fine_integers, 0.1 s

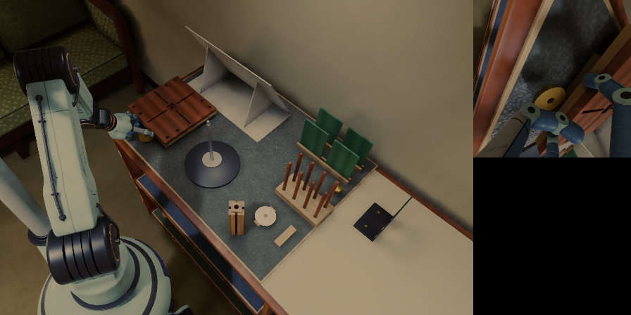R 340 430 852, 53 0 -84, 84 0 54, 76, tips 0 29 102, 47 28 147, -47 28 146. Base. Camera 52 -391 1876, 39 40 -83, 72 -69 0
34034,43033,85175,19063,18946,5483,7612,0,2869,10205,4739,2788,14706,-4668,2815,14571,0,0,0

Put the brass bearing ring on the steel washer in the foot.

34180,43018,85248,19053,18925,5537,7980,0,2873,10199,4738,3026,14681,-5103,2906,14715,-9,-1,1
